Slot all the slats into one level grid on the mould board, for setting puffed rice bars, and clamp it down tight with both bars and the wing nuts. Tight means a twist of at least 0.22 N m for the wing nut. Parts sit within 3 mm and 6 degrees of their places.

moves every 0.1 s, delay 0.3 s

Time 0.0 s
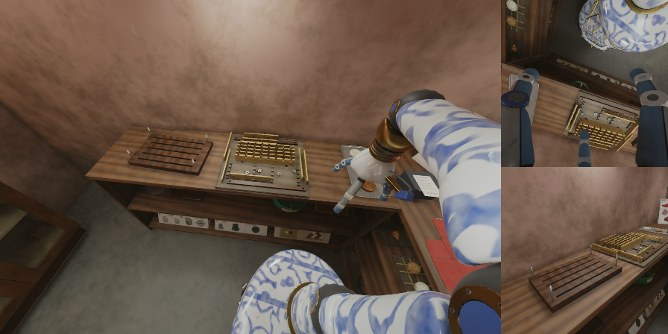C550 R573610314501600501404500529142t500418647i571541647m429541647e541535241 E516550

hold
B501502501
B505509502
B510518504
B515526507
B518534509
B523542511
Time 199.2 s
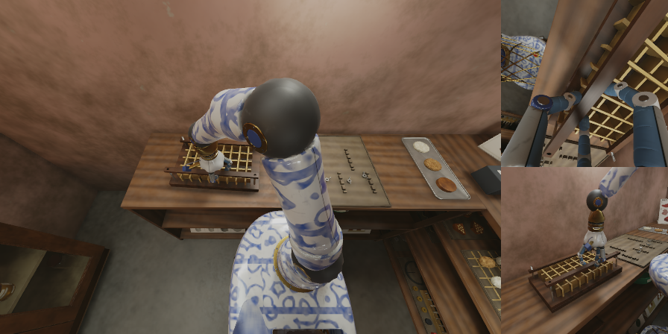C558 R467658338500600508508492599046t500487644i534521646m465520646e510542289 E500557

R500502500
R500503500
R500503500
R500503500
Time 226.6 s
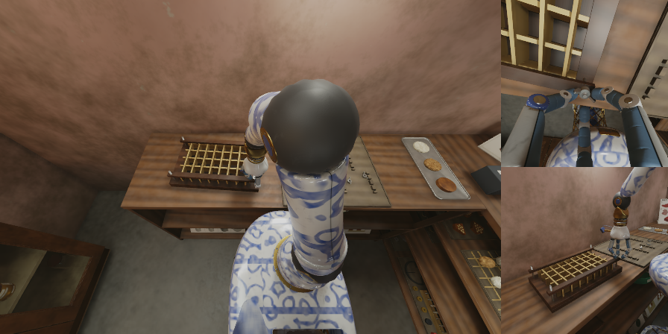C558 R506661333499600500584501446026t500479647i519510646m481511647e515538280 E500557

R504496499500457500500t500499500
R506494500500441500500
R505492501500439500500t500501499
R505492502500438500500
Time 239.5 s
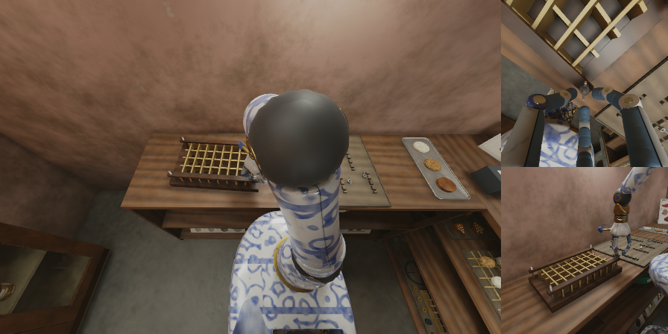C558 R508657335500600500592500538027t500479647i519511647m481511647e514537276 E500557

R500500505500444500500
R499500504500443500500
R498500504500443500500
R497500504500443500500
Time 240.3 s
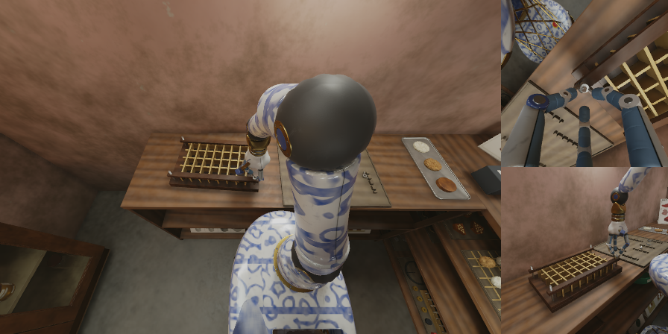C558 R507657338501600500454500589027t500479647i519511647m481511647e520537281 E500557

R500510500500502500500
R503504499500539500500
R505501498500555500500
R504501498500557500500
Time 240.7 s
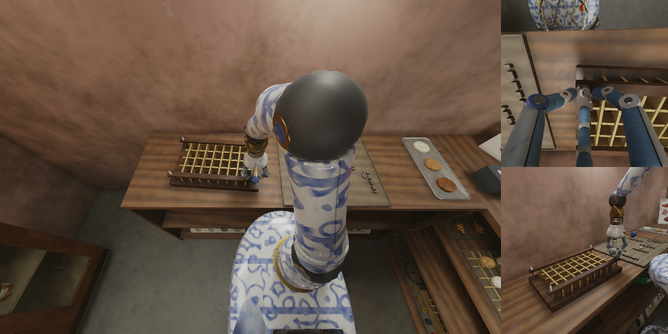C558 R506661338501600500420501560027t500479647i519511647m481511647e519538284 E500557

R503500497500557500500
R503500496500556500500t500500499e490500493
R502500496500557500500
R500500495500557500500
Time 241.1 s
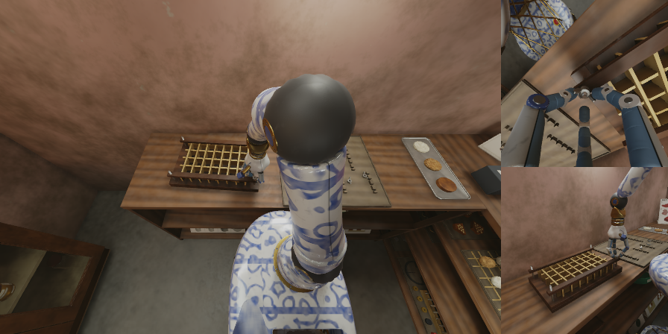C558 R508661337501600499487501599027t500479647i519510647m481511647e516538283 E500557

R500500495500557500500
R499499496500556500500
R498499496500556500500e484504491
R497500496500557499500
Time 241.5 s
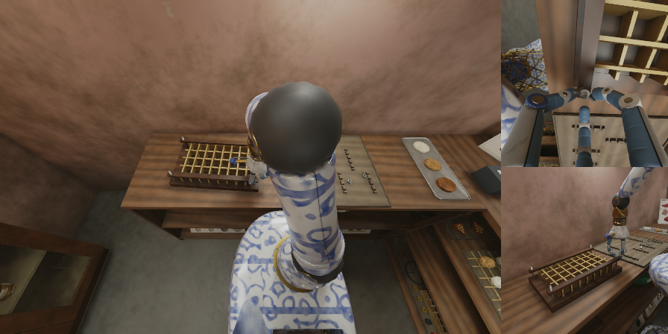C558 R508662335500600499565501576027t500479646i519511647m481511647e512539280 E500557

R496500497500557499500t500501500
R496500498500557500500
R496500499500556500500
R495500500500557500500
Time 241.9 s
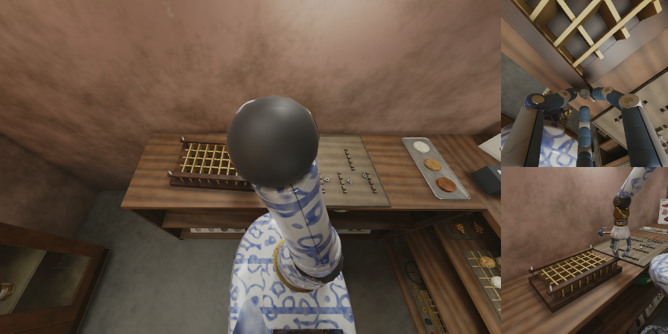C558 R508662334500600499600500504027t500479646i519511647m481511647e504541276 E500557

R495500501500557500500
R497500501500548500500t500500501
R498500501500527500500
hold
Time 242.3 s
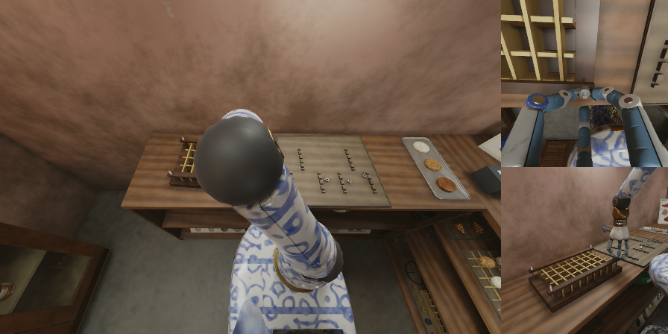C558 R505662333499600500571501430027t500479646i519511647m481511647e495545273 E500557

R501500500500501500500
hold
hold
R502499500500480500500t500499499m499500500e506496501
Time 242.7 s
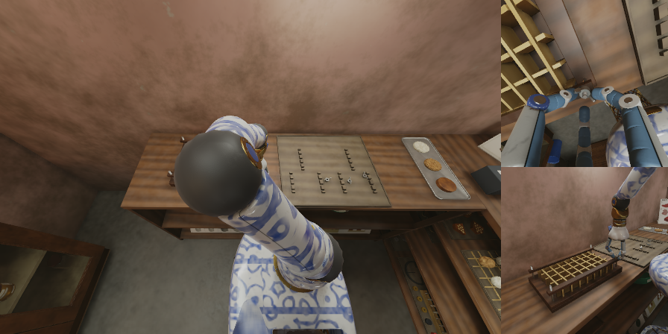C558 R505662333499600500552501415027t500479647i519511647m481511647e492547272 E500557

R504499499500461500500
R505495499500454500500
R504490500500458500500
R503485500500463500500
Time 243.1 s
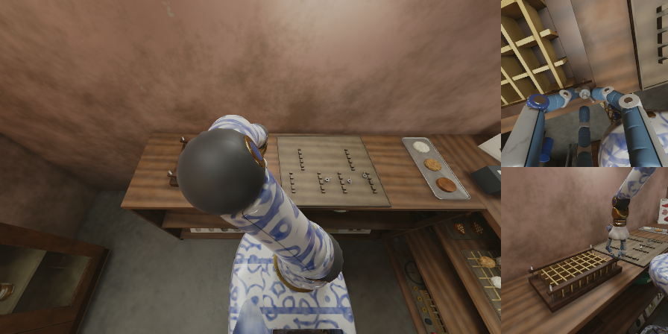C558 R506661333499600500573501432027t500478647i519511647m481511647e495545273 E500557

R503483501500470500500
R502482501500482500500
R504483500500491500500
R514490501500488499500
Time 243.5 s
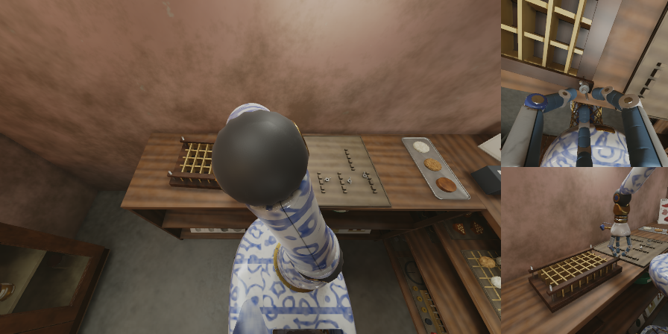C558 R507656333499600500598501480028t500478646i519511647m481511647e506539272 E500557

R526496502500479499500
R537500503500470500500
R544500503500465500500
R548500504500462500500
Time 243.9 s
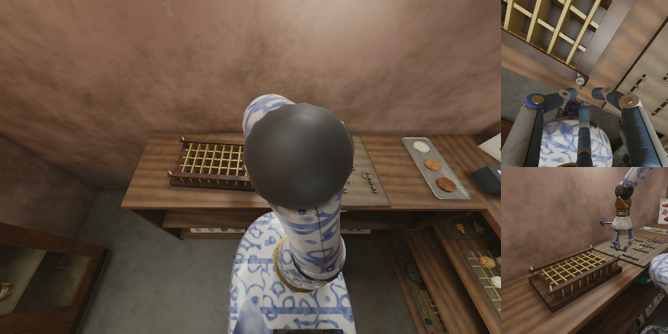C558 R513651334500600500600500502028t500478646i519511647m481511647e514536271 E500557

R549500504500460499500
R551501504500459499500
R550500504500459499500
R551500504500459499500
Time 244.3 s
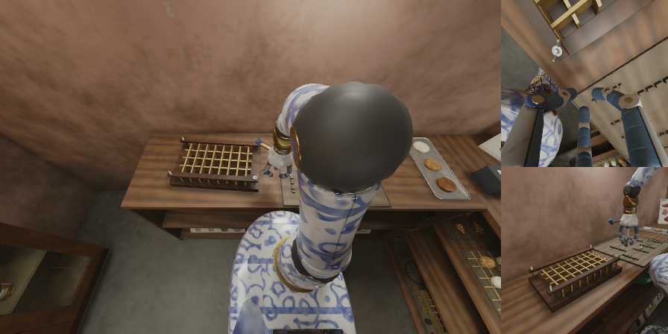C558 R532651335499600499585501553028t500478646i519511647m481511647e525534275 E500557

R550500504500459499500
R550500504500459499500
R550500504500459499500
R549500504500459499500
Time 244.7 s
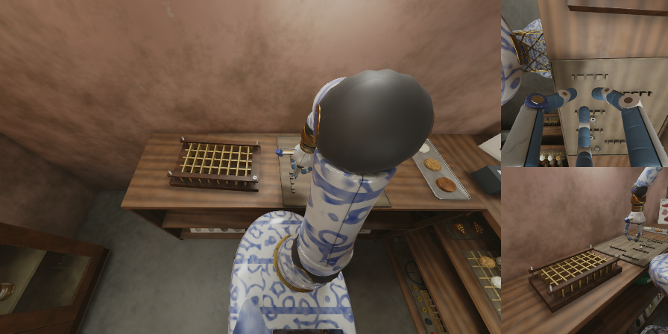C558 R553651337500600499541501591028t500478646i519511647m481511647e530535280 E500557

R550501504500458499500
R549501504500459499500e515508522
R549501504500460499500e518509521
R550500504501459499500e522509520
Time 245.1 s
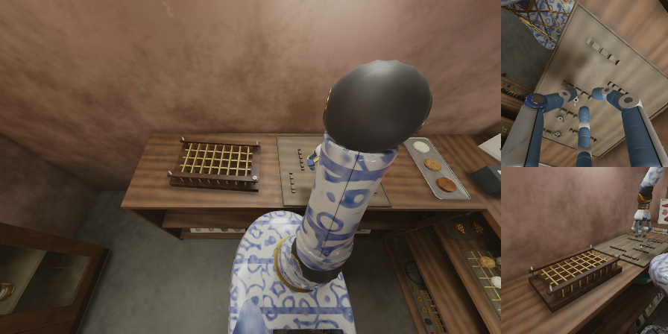C558 R574651338500600499482501598028t500478646i519511647m481511647e536537288 E500557

R549501504501459500500
R545505504500459499500
R541511503500460499500
R535518503501465499500
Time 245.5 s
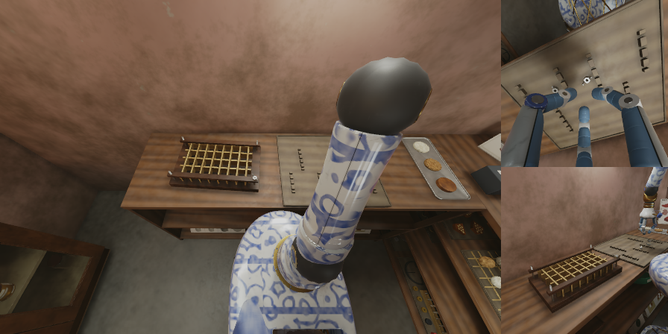C558 R595652339500600500430500572028t500478646i519511647m481511647e545541297 E500557

R530525502501472499500
R522532501500484499500
R515535501
R508530501
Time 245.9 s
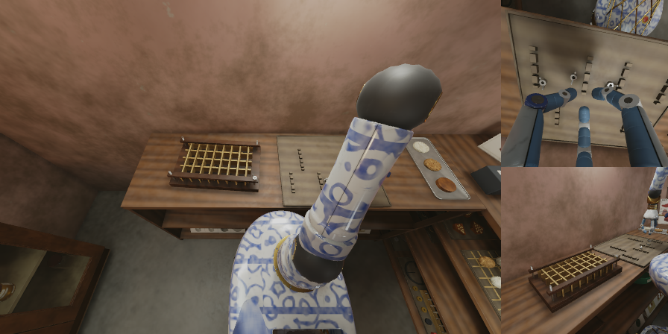C558 R610659340500600500404500528028t500478646i519511647m481511647e557547303 E500557

R503520500501500500500
R500510500
hold
R499500500
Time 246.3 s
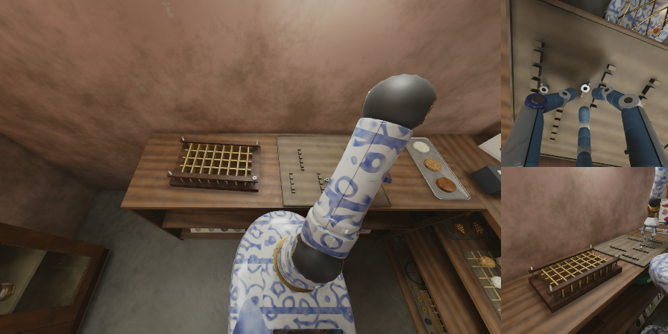C558 R615671340500600500403500523028t500478646i519511647m481511647e564554309 E500557

hold
hold
hold
R497508501e498504505
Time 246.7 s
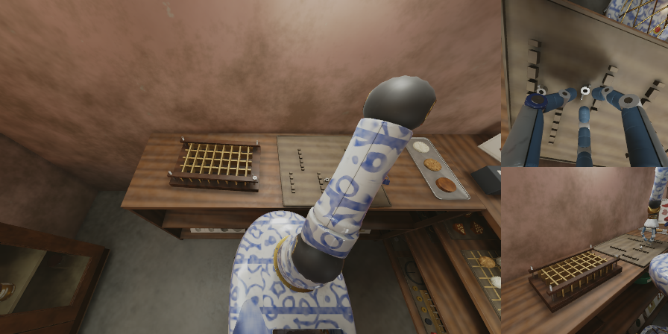C558 R615672340500600500403500523028t500478646i519511647m481511647e565554309 E500557

R495516502500499499500
R497519502
R499516501
R500510500
hold
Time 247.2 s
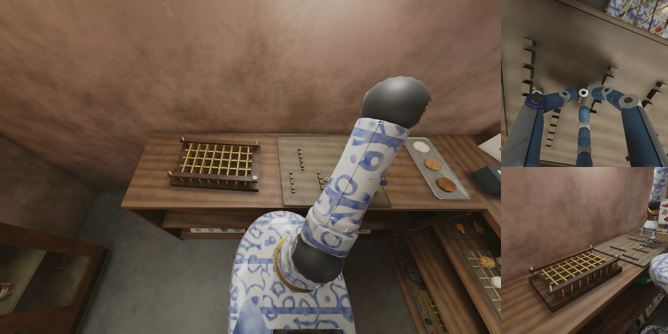C558 R613676341501600500403501522028t500478646i519511647m481511647e565556312 E500557

Ri501502500
hold
hold
Ri501503501
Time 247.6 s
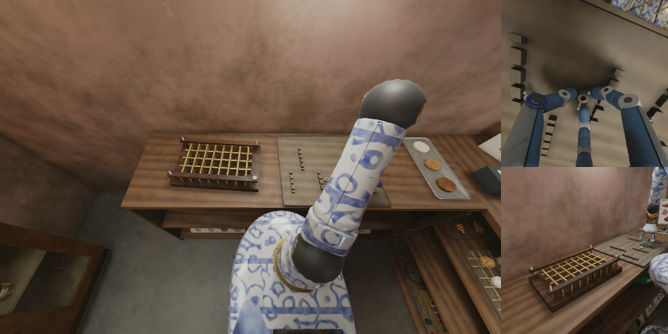C558 R613680341501600500402501522027t500478646i518509646m481511647e566557313 E500557

hold
R499500500
Ri502504501
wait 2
Rt500504500i497500501m505498500
hold
Rt500504501i496499501m505498500
Rt500504500i495498500m505497500
Rt500505500i494498500m505497500
Rt500506500i494498500m505497500
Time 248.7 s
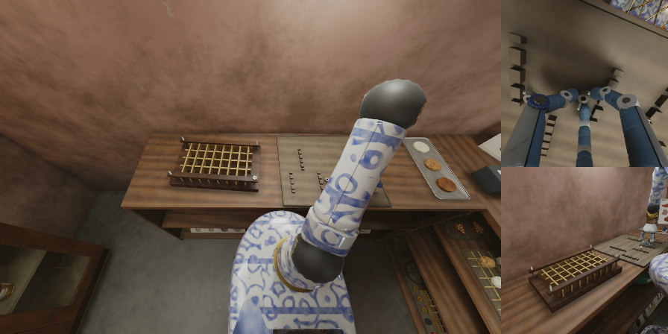C558 R613680341501600500402501522020t500482647i517508647m485509647e566557313 E500557

Rt500500499i499500499m503498499
Rt500505497i492496496m506496496
Rt500510494i486492491m512493492
Rt500515493i482490489m515491490
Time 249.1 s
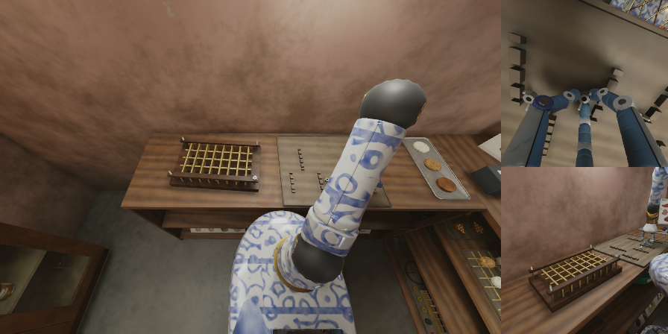C558 R613680341501600500403501522014t500484648i514508648m488507648e566557313 E500557

R500499500t500512495i486491492m512493493
R500498500t500509496i489492494m509495495
R500494500
R499488500
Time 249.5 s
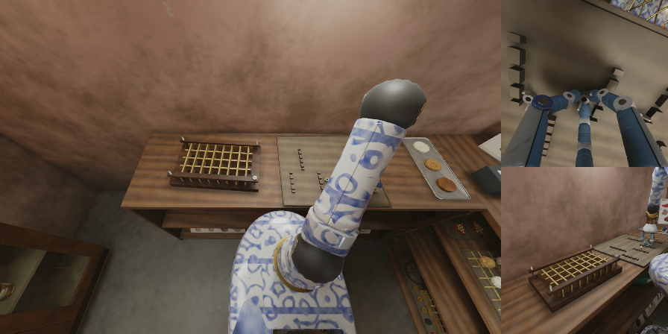C558 R613680341501600500403501522011t500485646i512508646m490505646e566557313 E500557

R498478500i489491493
R497469500
R491461500500498500500
R479456499500495501500t500511495i487490492m510494494
